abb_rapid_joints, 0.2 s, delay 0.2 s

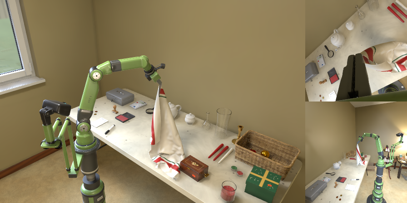R joints -14 14 72 2 70 -31, 470 196 519, 46 45 -77, 41 -87 -26, 2. Camera 363 -1301 1153, 3 89 -45, 100 -4 0
MoveAbsJ [-14.1,13.7,72.4,2.4,70.1,-30.7], vmax, fine, tool0;
g_MoveTo 1.7;

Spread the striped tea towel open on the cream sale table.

MoveAbsJ [-24.6,19.6,72.6,-6.8,66.0,-16.7], vmax, fine, tool0;
g_MoveTo 3.1;
